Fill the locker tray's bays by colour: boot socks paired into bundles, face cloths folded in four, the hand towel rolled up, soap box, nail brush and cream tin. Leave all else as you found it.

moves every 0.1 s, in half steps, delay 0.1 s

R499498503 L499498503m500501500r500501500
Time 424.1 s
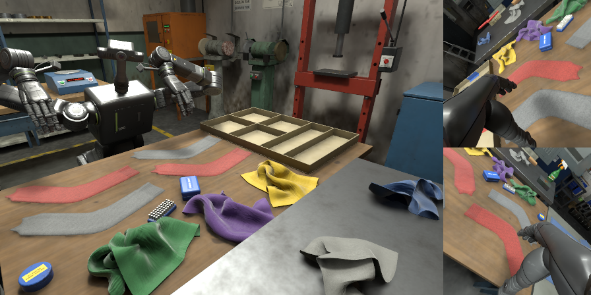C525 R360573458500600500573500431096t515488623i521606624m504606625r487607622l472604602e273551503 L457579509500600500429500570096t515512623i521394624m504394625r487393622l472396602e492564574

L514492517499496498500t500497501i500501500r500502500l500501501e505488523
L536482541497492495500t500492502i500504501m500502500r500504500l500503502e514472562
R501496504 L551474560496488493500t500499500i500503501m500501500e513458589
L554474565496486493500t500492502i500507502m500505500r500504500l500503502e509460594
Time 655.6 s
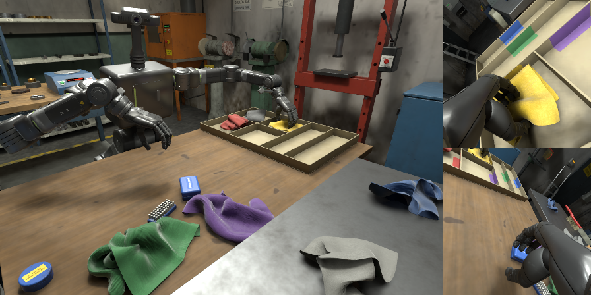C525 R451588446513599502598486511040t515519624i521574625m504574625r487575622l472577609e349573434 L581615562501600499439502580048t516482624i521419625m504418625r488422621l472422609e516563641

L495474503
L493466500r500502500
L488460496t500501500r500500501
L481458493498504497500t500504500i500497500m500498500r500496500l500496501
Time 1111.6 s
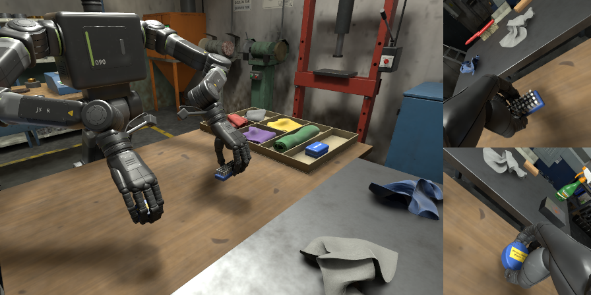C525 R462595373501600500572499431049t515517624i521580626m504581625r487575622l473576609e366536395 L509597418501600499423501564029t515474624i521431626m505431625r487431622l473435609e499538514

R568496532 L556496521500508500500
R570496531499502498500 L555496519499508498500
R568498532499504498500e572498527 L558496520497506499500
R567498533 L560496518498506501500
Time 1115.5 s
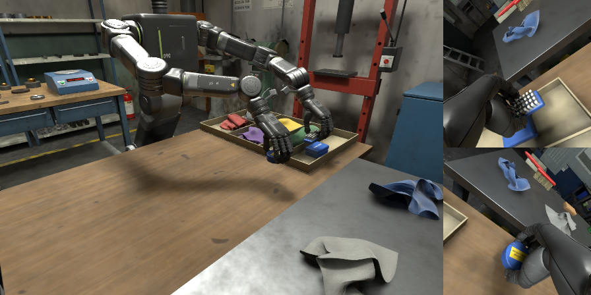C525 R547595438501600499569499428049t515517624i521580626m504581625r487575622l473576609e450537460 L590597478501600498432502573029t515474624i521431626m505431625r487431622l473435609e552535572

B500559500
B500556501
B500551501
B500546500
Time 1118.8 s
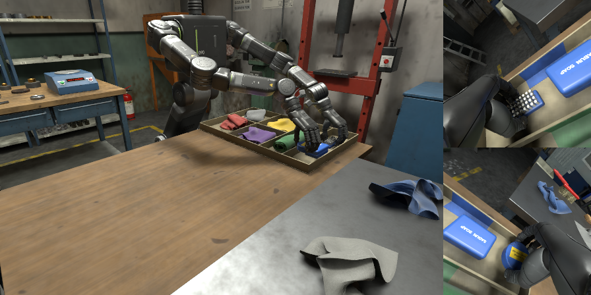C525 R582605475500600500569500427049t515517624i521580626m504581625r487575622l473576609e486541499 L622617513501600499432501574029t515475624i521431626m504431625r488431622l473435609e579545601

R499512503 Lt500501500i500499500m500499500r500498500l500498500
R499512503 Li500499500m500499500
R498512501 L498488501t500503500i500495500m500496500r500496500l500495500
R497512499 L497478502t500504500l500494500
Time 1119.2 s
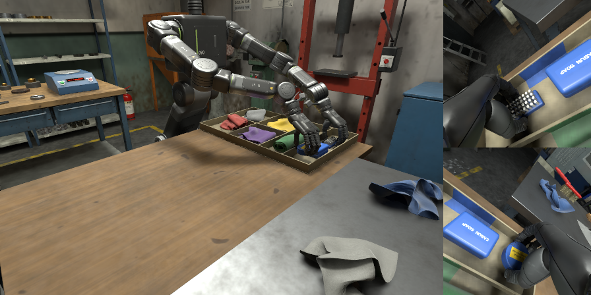C525 R582607476500600500569500427049t515517624i521580626m504581625r487575622l473576609e487542500 L622618512501600499432501574033t515477624i521429626m504429625r488429622l473433609e579545601

R497512499 L498472501t500507500i500494500m500493500r500493500l500488500
R497510499 L498474501t500503500i500499500m500498500r500498500l500493500
R497510502 L498474501t500504500i500498500m500497500r500497500l500493500
R496510501 L498474501r500498500
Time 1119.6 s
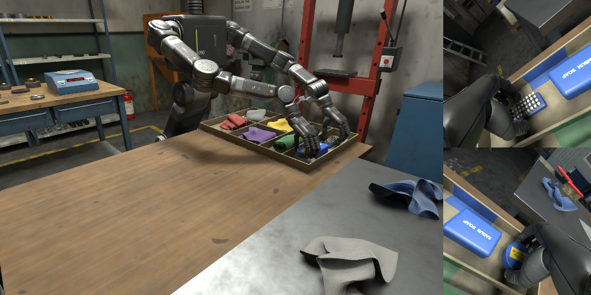C525 R582610475500600500569500427049t515517624i521580626m504581625r487575622l473576609e488543502 L622614513501600499432501574044t515482624i521424626m504424625r488424622l473424609e581543603

R498510501 L497476502t500503500i500497500m500498500r500497500l500497500e508484502
R497508499 L495476503l500498500
R498508501 L497474502t500502500i500498500m500498500r500498500l500498500
R497510499 L498476504t500502500i500498500m500498500r500498500l500498500
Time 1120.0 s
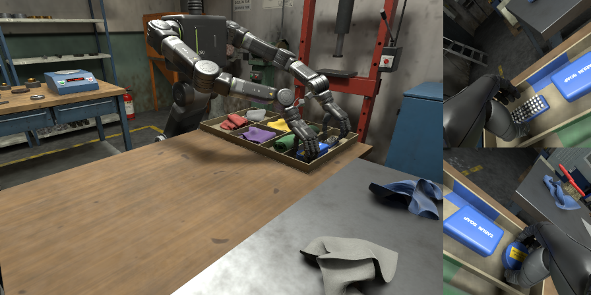C525 R582613475500600500569500427049t515517624i521580626m504581625r487575622l473576609e488544503 L622609513501600499432501574049t515485624i521421626m504422625r488421622l473419609e583541604

R498510501 L498476504t500502500m500498500r500498500l500498500
R497510499 L498476504
L498484504
hold
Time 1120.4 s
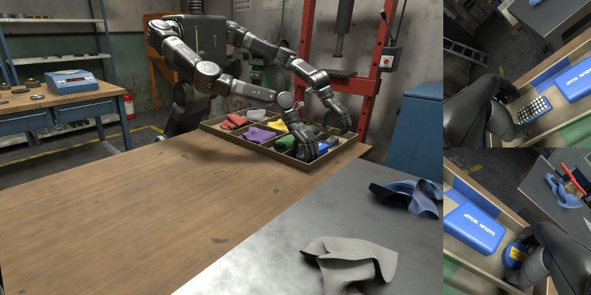C525 R582616475500600500569500427049t515517624i521580626m504581625r487575622l473576609e489545505 L622604513501600499432501574053t515487624i521420626m504419625r488419622l473416609e584539606

Rt500521496m500493499
hold
Rt500516498i500491499m500494500
Rt501505500i500497500m500498500
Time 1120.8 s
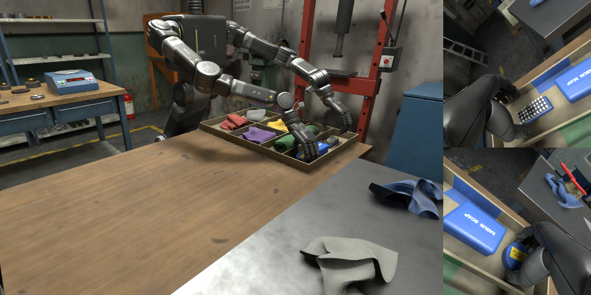C525 R582616475500600500569500427049t515517624i521580626m504581625r487575622l473576609e489545505 L622604514501600499432501574053t515487624i521419626m504419625r488419622l473416609e584539606

R496500501t501499500i500501500m501500500r500501500l500501500
Rt501499500m500501500r500502500l500502500
Rt500499500i500502500m500502500r500503500l500503500
Rt500499500i500502500m500502500r500503500l500503500
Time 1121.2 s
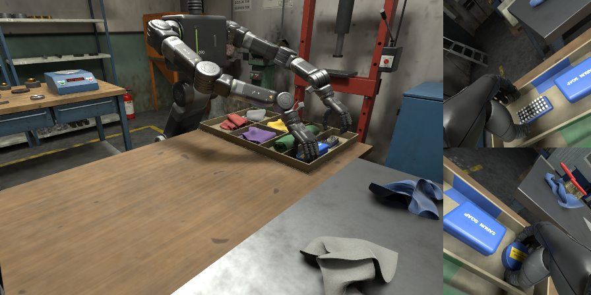C525 R582616475500600500569500427052t515514624i521581626m504582625r487576622l473577609e489545505 L622604514501600499432501574053t515487624i521419626m504419625r488419622l473416609e584539606

Rt500498500i500503500m500503500r500503500l500503500 L497496499
R498498501t500493500i500504500m500507500r500508500l501506500
Rt500492500i500502500r500508500
Rt500491500m500509500
Rt500490499m500510499l500503500
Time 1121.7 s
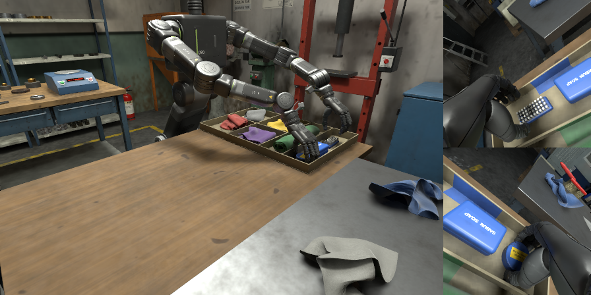C525 R582617475500600500569500427056t515513625i521586626m504582626r487584622l473584609e489545505 L622604513501600499432501574053t515487624i521419626m504419625r488419622l473416609e584539606

Rt500490499m500511499l499503500
Rt500489499m501512499
Rt500487499m501513499
Rt500486499m501514499
Rt500485499m500515499
R498496501t499484499m500517499
R498488501t499482498m500518499
R498478501t500481498m500519499
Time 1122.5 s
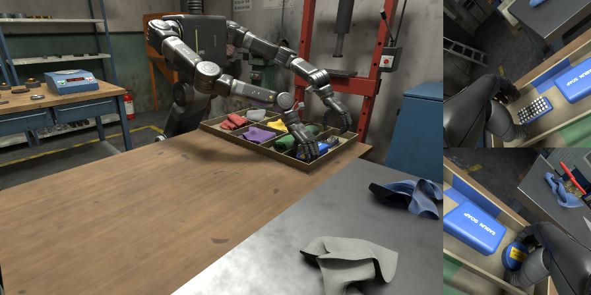C525 R582617475500600500568500427055t515514625i521585626m504582625r487586622l472588609e489545505 L622604513501600499432501574053t515487624i521419626m504419625r488419622l473416609e584539606

R498470501t500480497m500519498
R497468502t500478497i500501500m500520498l500501500
R497472502t500485498m500511499
R497476502m500505500r500501500
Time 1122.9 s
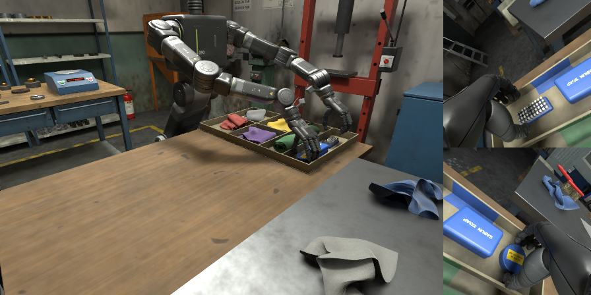C525 R582612475501600500568499427064t515508624i521585626m504589625r487586622l472589609e488544502 L622604513501600499432501574053t515487624i521419626m504419625r488419622l473416609e584539606

R495472503t500498501i500503500m500497501r500504500l500502499e496484486
R495462503i500506500r500507500l500505498
R494458502t500499501
R495458503
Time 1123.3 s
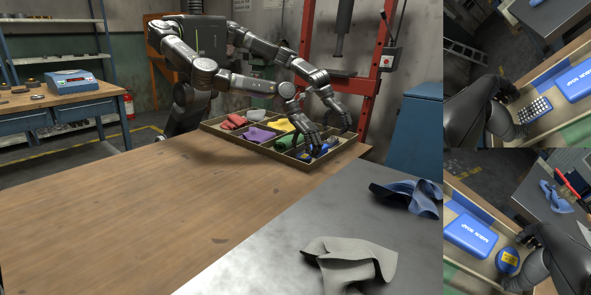C525 R582606475500600500569500427074t515502624i521589626m504593625r487590622l473589609e487541499 L622604513500600499432501574053t515487624i521419626m504419625r488419622l473416609e584539606

R497472502
hold
Rt500501500
hold
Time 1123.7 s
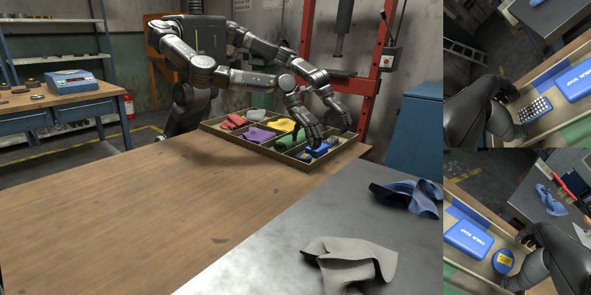C525 R582601476500600500569500427076t515501625i521592626m504593625r487593622l473592608e486539498 L622604513501600499432501574053t515487624i521419626m504419625r488419622l473416609e584539606

R495494503t500497500i500503500m500503500r500503500l500505498 L496494505t500503500i500497500m500497500r500497500l500498500
R487476509500496500500 L491476515500502500500t500507500i500493500m500493500r500493500l500496500
R477456515500492500500i500504500m500503500r500503499 L486456526500504500500t500502500i500498500m500498500r500498500l500498500
R470444520499492498500t500496500i500504500m500504500r500504499l499504498 L484442534500504500500t500506500i500495500m500495500r500495500l500496499
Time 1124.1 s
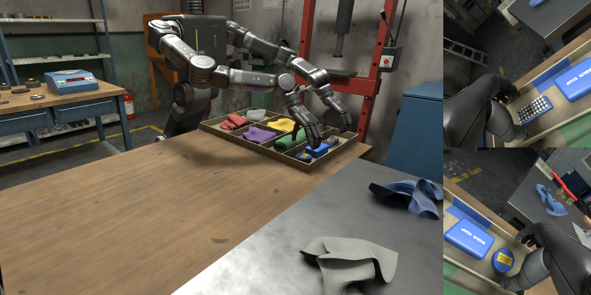C525 R581600476500600500569500427079t515500625i521594626m504594625r487595622l473594607e485539496 L622603514501600499432501574056t515489624i521418626m504418625r488417622l473415609e585538608

R468444521502492499500i500504500 L482444538501506502500t500502500i500498500m500498500r500498500
R468448521502492499500t500495500i500505500m500506500r500506500l500504498e469478470 L482446538501506502500t500508500i500492500m500492500r500492500l500495499
R465448523501492502500m500504500r500504500 L478444540t500502500i500498500m500498500r500498500l500500501
R460450526501492502500t500497500i499503500m500504500r500503500l500505498 L475444545501504502500t500506500i500494500m500494500r500494500l500496499e519470547
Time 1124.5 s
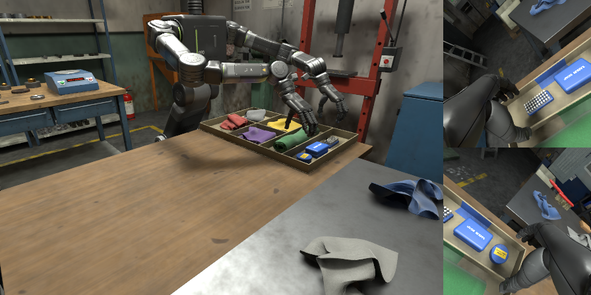C525 R575588480501600500574499432090t515494625i522600626m504599625r487600621l472597606e477535490 L618591522500600499435501576068t515495624i521412626m504412625r488411622l473409608e590534619

R454450532502492503500t500498499i499502499r500502500l499503498 L469446551504506502500t500503500i500498500m500497500r500498500
R447452537502492503500m500502500 L465450556504508502500t500508500i500492500m500492500r500492500l499492496
R444452539505492504500t500498499i500503499m500502500r500502500l500502499 L462450556504506502500t500503500i500498499m500498500r500498500l500497499
R444454539505492504500 L463452557505506504500t500506500i500493500m500493500r500493500l500494497
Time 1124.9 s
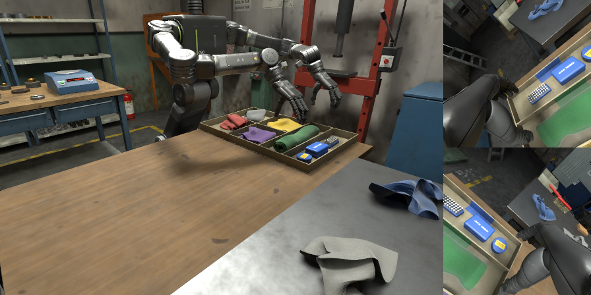C525 R566578487500600500577501437095t515491624i521600626m504603625r487604621l472602603e469532484 L613580532500600501439499579081t515501624i521406626m504405625r488405622l473405607e593529630

R444452539503492505500t500498500l500501500 L462450558505506504500t500503500i500497500m500497500r500497500l500495498
R444452539502492503500i500504499m500501500r501502500 L464450559505506504500t501507499i500493499m500492500r500492500l499493496
R444452539502492503500i500502499r501501500e470476484 L463450557502506503500t501503500i500499500m500497500r500497500l499497499
R444452542503492505500t500499500i500503499m500502500r500502500l500501499 L461450557502506503500t500505499i500493498m500494500r500494500l499496498
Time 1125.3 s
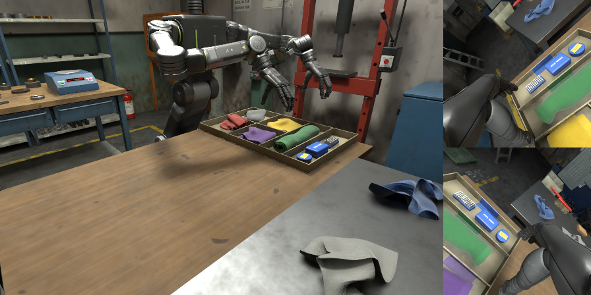C525 R554569495497600502581504441096t515489623i521603625m504605625r487605621l472603603e462529480 L605570544498600503442496581092t515507624i521401626m504399625r488399622l472400604e594524641

R447458539503494505500 L461456554504506502500
R467472526504496502500 L474470534504504502500
R487490509
hold
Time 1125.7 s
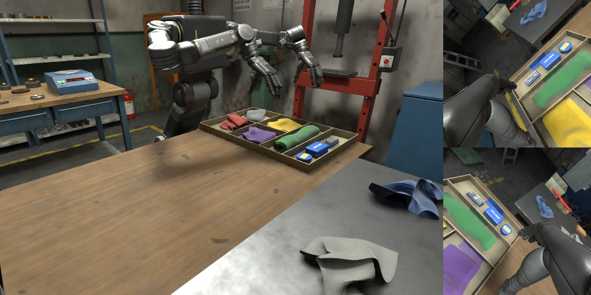C525 R544560503495600504583506445096t515488623i521606624m504606625r487607621l473601604e457525478 L598562555497600505445494583096t515512623i521394624m504394626r488393622l471396602e594520651

hold
R498498501
L497496502
R496496505
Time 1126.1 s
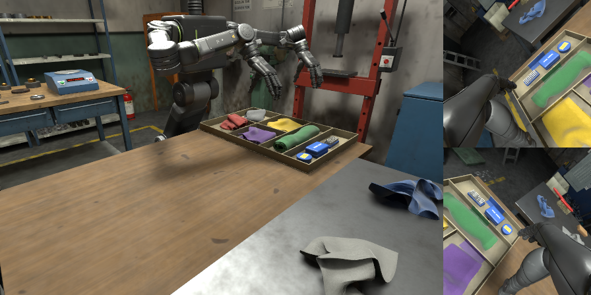C525 R545561502495600505583507445096t515488623i521606624m504606625r487607621l473601604e457525478 L598562554496600506445493583096t515512623i521394624m504394625r488393622l471396602e594520650

L498496504
hold
hold
hold
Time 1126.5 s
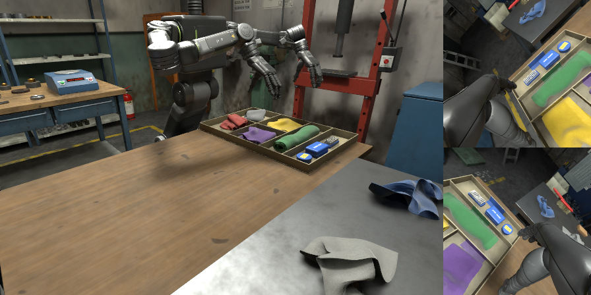C525 R544560503495600505583507445096t515488623i521606624m504606625r487607621l473601604e457525478 L598562555496600505445493583096t515512623i521394624m504394625r488393622l471396602e594520651

hold
B497500500
B488500500
B475500500
B462500500
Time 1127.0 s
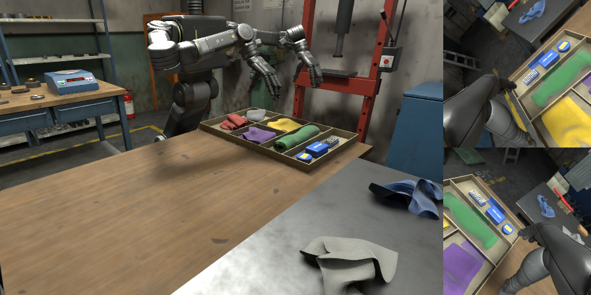C525 R544561504494600505583507445096t515488623i521606624m504606625r487607621l473601604e455525479 L598562556496600506445493583096t515512623i521394624m504394625r488393622l471396602e593520652

B451500500
L492492505 B444500500
B439500500
B438500500
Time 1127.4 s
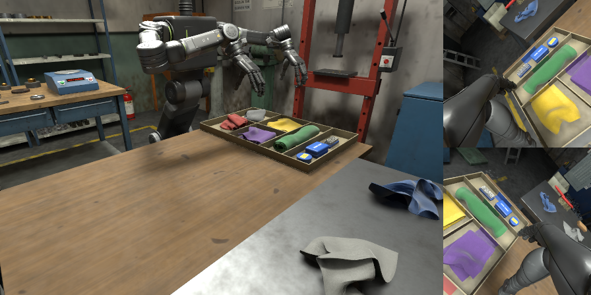C525 R529560518495600504583507445096t515488623i521606624m504606625r487607621l473601604e441525492 L583561570496600505445494583096t515512623i521394624m504394625r488393622l471396602e579520666

B440500501
B445500501
B453500500
B463500500
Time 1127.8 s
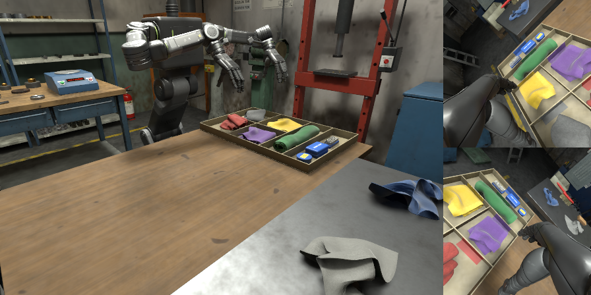C525 R513560534495600504583507445096t515488623i521606624m504606625r487607621l473601604e424525510 L566561586496600505445493583096t515512623i521394624m504394625r488393622l471396602e560520683

B474500500
B488500500
hold
hold
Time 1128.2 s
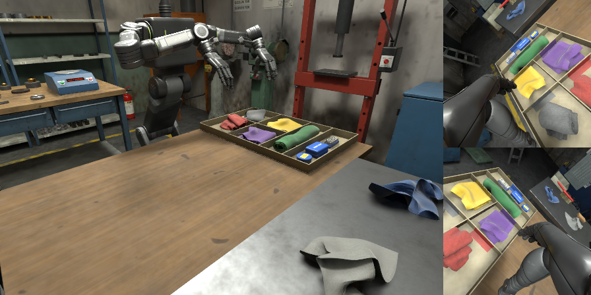C525 R502560544495600504583506445096t515488623i521606624m504606625r487607621l473601604e415525519 L556561596497600505445494583096t515512623i521394624m504394625r488393622l471396602e552520691

R523520492505504504500t500506502i500496502m500495500r500495500l499499501 L515518479504498507500t500496501i500504501m500505500r500505500l501503502 B500500500
R538534492512506507500t500509502i500492502m500492500r500491500l500497502 L521532467508498512500t500493501i500507501m500508500r500508500l501506503
R549544492515508509500t500511501i500493501m500488500r500488500l500495502 L526542459510498512500t500492501i500507501m500512500r500511500l501508504
R551540491513508508500t500507500i500492500m500489500r500494500l500494503 L528542458510498512500t500491500i500508500m500511500r500511500l500507504
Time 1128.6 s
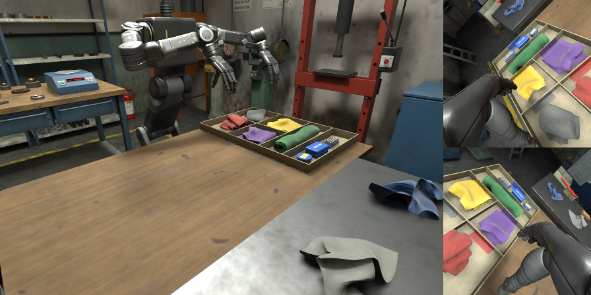C525 R506563543493599507582510444096t515490624i521603625m504604625r487604621l472600605e419527520 L559564593493599507445490583096t515510624i521397625m504396625r488396622l472397603e552522686

R553544489513508508500t500508500i500490500m500489500r500494500l500495502 L528542455510496512500t500489500i500511500m500511500r500511500l500506503
R552544488513508508500i500489500m500494500r500492500l500494502 L527542456508496512500t500495501i500502500m500500499r500505500
R552542488514508507500t500505499i500489500m500492500r500487500l500493501 L525540458508496512500t500484501i500508501m500504500r500505500l500505502
R551542491514508507500t500508499i500490500m500493500r500487500l500491501 L526540459510496512500t500496500i500503500m500504500
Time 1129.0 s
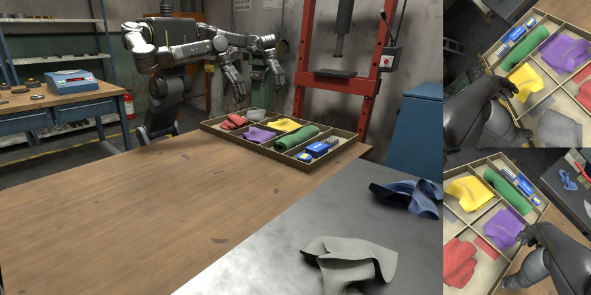C525 R518574541486597519577523441071t515503625i521589626m504589625r487592621l473591608e429530525 L565575583482597515445477580073t515497624i521409626m504410625r488410622l473407608e552525674

R550542489513508508500t500509500i500489500m500489500r500488500l500489500 L526540459510498512500t500492499i500510499m500511500r500508500l500509501
R551542491513508508500t500510500i500489500m500488500r500489500l500494500 L528542458509498511500t500494499i500508499m500512500r500511500l500511500
R550544489513508508500t500510500i500489500m500488500r500489500l500492500 L527544461508496512500t500491500i500511500m500512500r500512500l500510500
R543548489512508507500t500510500i500494500m500495500r500495500 L526546466508496512500t500490500i500512500m500512500r500512500l500510500
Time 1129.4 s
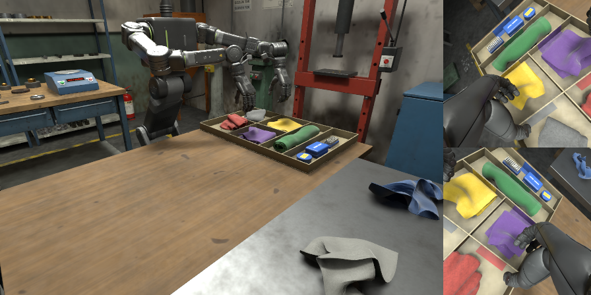C525 R528582539481594529573534440053t515511625i521578626m504580626r487578621l473580609e441532533 L570583576473594521446467577058t515489625i521416625m504416625r488416622l473415610e549528658

R533552488507504503500t500510500i500496500m500495500r500496500 L520552472506498506500t500490500i500511500m500505500r500506500l500505500
R524554489503502501500t501506499i500494499m500497499l500496500 L512556478t500497500i500505500m500505500r500506499l500504500
R515556490t500501500i501499500m500497500l500499500 L508558483t500497500i500504500m500503500l500504500
R510554493t500503499i500499499l500497500e528506536 L507554486t500497499m500502500
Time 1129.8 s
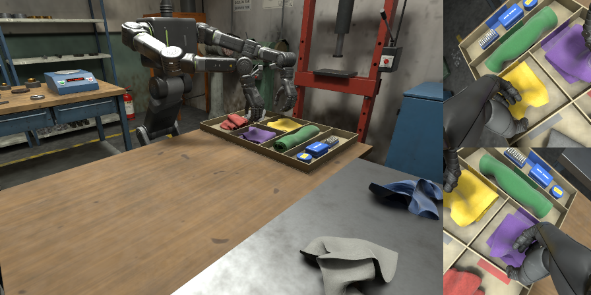C525 R537595537477590537568542440030t515523625i520568626m504570625r487570621l473574609e452534544 L575595569466590526447459574033t515477625i521430625m504428625r488429622l473426609e544531644

R505534497t501511498i500496499m500497500e518500524 L503532491t501489498i500506499m500503499r500501500
R501510497t500502500i500501500m499500500e508498512 L499512498t500499500i500501500m500501500
Rm500501500e502496503 Lt500495499i500503499m500502499
Rm500501500 L497498502500500500500t499504501i500498501m500500501
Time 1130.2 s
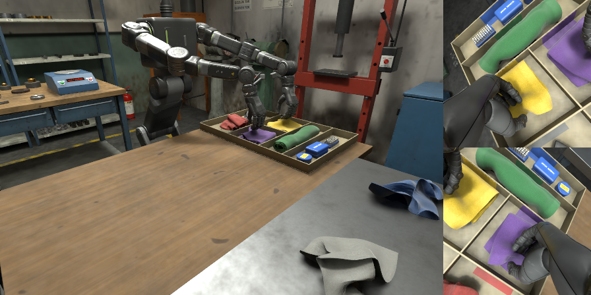C525 R539602536478590537568541440021t516530623i521565625m504567625r487569621l473571609e456535548 L577603566467591526447459574023t516471623i521434625m504432625r488431621l473429610e540534638

hold
R496498501
hold
hold
